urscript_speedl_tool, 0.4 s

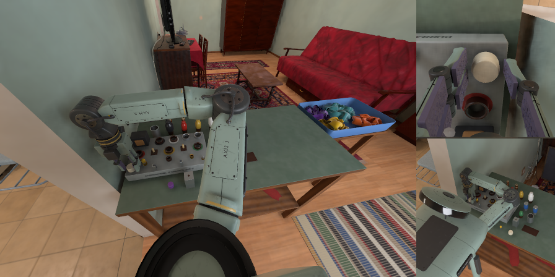R -303 456 302, 0 100 0, -98 0 -18, 42. Base. Camera 531, 0 71 70, 100 0 0

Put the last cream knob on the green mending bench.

speedl(in_tool([0.000, 0.000, 0.003, 0.00, 0.00, 0.00]), a=5)
rq_move(205)
set_base([0.000, 0.000, 0.000])
